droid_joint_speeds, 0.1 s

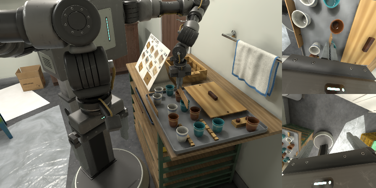R joints 113 34 -107 97 -84 18 151, 544 -277 357, 0 0 -100, 0 -100 0, 110. L joints 88 65 -121 137 -67 -24 117, 299 379 139, 0 0 -100, 63 77 0, 2. Torso joints 810. Base. Camera 863 -449 718, -62 58 -53, 71 70 -7

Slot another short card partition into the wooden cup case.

[-0.01, 0.02, -0.01, -0.02, 0.01, 0.00, -0.03, 0.00, 0.06, 0.59, 0.09, -0.30, 0.01, 0.24, -1.46, 1.00, 0.001, 0.000, 0.000, 0.00]
